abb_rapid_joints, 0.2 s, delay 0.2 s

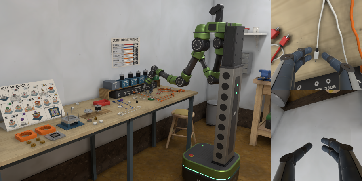R joints 23 3 138 -46 -80 -98, 492 -495 1092, 69 -41 -59, 34 91 -23, 23, tips 0 -20 145, 12 20 146, -12 20 146. L joints -6 20 87 -36 -88 -116, 627 225 844, 4 -2 -100, 47 88 0, 25, tips 0 21 145, 12 -20 146, -12 -20 147. Torso joints 599. Base. Camera -833 2149 1443, 63 -74 -24, -76 -65 0
T_ROB_R: MoveAbsJ [23.0,2.8,137.9,-45.6,-80.1,-97.5], vmax, fine, tool0;
T_ROB_R: g_MoveTo 23.3;
T_ROB_R: Set_thumb [0.0,-20.4,145.2];
T_ROB_R: Set_index [11.5,19.9,146.3];
T_ROB_R: Set_middle [-11.5,19.9,146.3];
T_ROB_L: MoveAbsJ [-6.0,20.4,86.8,-35.6,-87.7,-116.1], vmax, fine, tool0;
T_ROB_L: g_MoveTo 24.6;
T_ROB_L: Set_thumb [0.0,21.5,145.3];
T_ROB_L: Set_index [11.5,-20.4,146.5];
T_ROB_L: Set_middle [-11.5,-20.1,146.5];
Set_torso [599.1];
Set_base [0.0,0.0,0.0];

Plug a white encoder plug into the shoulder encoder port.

T_ROB_R: MoveAbsJ [23.0,2.8,137.9,-45.7,-80.1,-97.5], vmax, fine, tool0;
T_ROB_R: g_MoveTo 23.4;
T_ROB_R: Set_thumb [0.0,-20.7,145.3];
T_ROB_R: Set_index [11.5,20.2,146.4];
T_ROB_R: Set_middle [-11.5,20.2,146.4];
T_ROB_L: MoveAbsJ [-6.0,20.2,85.5,-35.7,-86.6,-114.9], vmax, fine, tool0;
T_ROB_L: g_MoveTo 25.0;
T_ROB_L: Set_index [11.5,-20.7,146.8];
T_ROB_L: Set_middle [-11.5,-20.1,146.8];
Set_base [0.2,0.0,0.0];
